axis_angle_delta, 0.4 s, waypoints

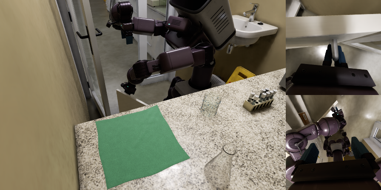R 648 -39 1077, 0 0 -100, 0 -100 0, 94. L 689 -69 599, 58 16 -80, 27 -96 0, 11. Camera 921 974 1468, -27 -73 -63, -93 36 -2

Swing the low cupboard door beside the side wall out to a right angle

right position: -0.1 0.1 0.1; rotation: -0.51 -0.86 0.01 0.1
left position: -9.4 -2.9 0.1; rotation: -0.16 0.72 -0.67 7.7; gripper: 0.0
